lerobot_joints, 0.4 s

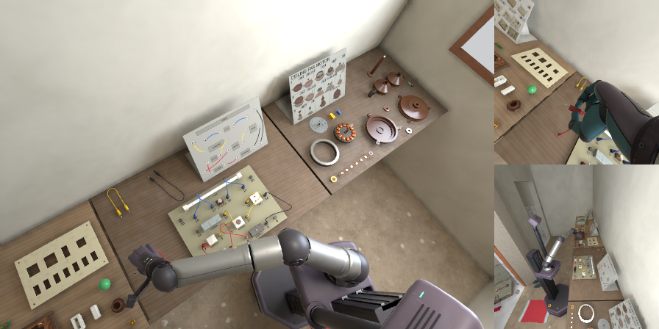R joints -64 51 27 50 -50 55 68, 291 696 317, -9 16 -98, 86 51 1, 0, tips 19 35 107, 19 56 108, 7 45 63, -10 43 56, -22 42 51. Torso joints 730. Base. Camera 162 458 1323, 35 -21 -91, -32 -94 9
{"j1.pos": -63.6, "j2.pos": 51.1, "j3.pos": 26.8, "j4.pos": 50.1, "j5.pos": -50.2, "j6.pos": 54.8, "j7.pos": 68.2, "grip.pos": 0, "thumb_x.pos": 18.8, "thumb_y.pos": 35.3, "thumb_z.pos": 106.6, "index_x.pos": 18.6, "index_y.pos": 55.9, "index_z.pos": 107.8, "middle_x.pos": 6.6, "middle_y.pos": 45.1, "middle_z.pos": 62.8, "ring_x.pos": -10.1, "ring_y.pos": 43.4, "ring_z.pos": 55.8, "little_x.pos": -21.8, "little_y.pos": 42.0, "little_z.pos": 51.1, "t1.pos": 730.2, "forward.pos": 0.0, "left.pos": 0.0, "turn_left.pos": 0.0}

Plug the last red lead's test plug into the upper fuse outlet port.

{"j1.pos": -64.8, "j2.pos": 52.7, "j3.pos": 25.5, "j4.pos": 51.6, "j5.pos": -51.1, "j6.pos": 53.0, "j7.pos": 71.3, "grip.pos": 0, "thumb_x.pos": 19.9, "thumb_y.pos": 41.5, "thumb_z.pos": 104.2, "index_x.pos": 20.5, "index_y.pos": 49.3, "index_z.pos": 104.0, "middle_x.pos": 6.6, "middle_y.pos": 45.1, "middle_z.pos": 62.8, "ring_x.pos": -10.3, "ring_y.pos": 42.8, "ring_z.pos": 56.3, "little_x.pos": -21.4, "little_y.pos": 42.0, "little_z.pos": 51.2, "t1.pos": 730.2, "forward.pos": 0.0, "left.pos": 0.0, "turn_left.pos": 0.0}
